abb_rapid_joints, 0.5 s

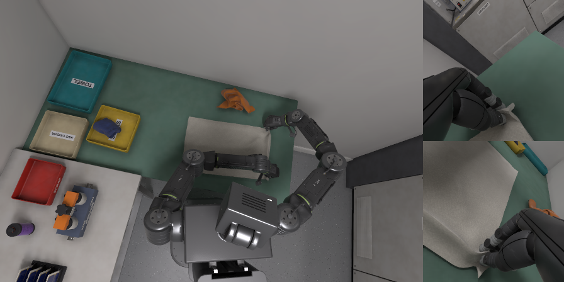R joints 80 57 -107 70 135 -55 -86, 534 -326 28, 0 0 -100, 22 98 0, 0, tips 14 29 106, 22 40 105, 7 42 108, -11 38 102, -24 40 92. L joints 57 -17 -92 79 58 -55 0, 278 -299 31, 0 0 -100, 12 99 0, 0, tips 12 -30 106, 20 -41 105, 4 -43 106, -11 -38 103, -23 -40 92. Torso joints 708. Base. Camera 95 131 1213, 30 -12 -95, -4 -99 11
T_ROB_R: MoveAbsJ [80.5,56.7,-106.7,69.7,135.1,-55.0,-86.2], vmax, fine, tool0;
T_ROB_R: g_MoveTo 0.0;
T_ROB_R: Set_thumb [13.5,29.5,106.0];
T_ROB_R: Set_index [22.5,40.2,105.0];
T_ROB_R: Set_middle [6.8,41.8,107.6];
T_ROB_R: Set_ring [-10.9,37.8,102.2];
T_ROB_R: Set_little [-23.5,40.3,91.6];
T_ROB_L: MoveAbsJ [57.0,-17.3,-91.7,79.4,57.8,-55.0,-0.4], vmax, fine, tool0;
T_ROB_L: g_MoveTo 0.0;
T_ROB_L: Set_thumb [12.0,-30.2,105.7];
T_ROB_L: Set_index [20.0,-41.4,105.4];
T_ROB_L: Set_middle [4.3,-43.3,106.0];
T_ROB_L: Set_ring [-10.6,-38.5,102.8];
T_ROB_L: Set_little [-23.3,-39.9,91.9];
Set_torso [708.5];
Set_base [0.0,0.0,0.0];

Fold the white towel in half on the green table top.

T_ROB_R: MoveAbsJ [90.6,57.4,-108.7,79.7,130.8,-55.4,-73.0], vmax, fine, tool0;
T_ROB_R: Set_thumb [15.7,57.0,94.8];
T_ROB_R: Set_index [16.7,30.1,100.8];
T_ROB_R: Set_middle [4.2,32.0,102.6];
T_ROB_R: Set_ring [-10.9,38.4,102.1];
T_ROB_R: Set_little [-23.5,41.0,91.6];
T_ROB_L: MoveAbsJ [64.2,-9.7,-86.6,95.1,61.6,-62.5,5.8], vmax, fine, tool0;
T_ROB_L: Set_thumb [15.6,-56.3,94.8];
T_ROB_L: Set_index [15.9,-28.5,99.6];
T_ROB_L: Set_middle [4.3,-36.2,102.6];
T_ROB_L: Set_ring [-10.4,-37.7,102.4];
T_ROB_L: Set_little [-23.1,-40.6,91.8];
Set_base [0.1,0.0,0.0];
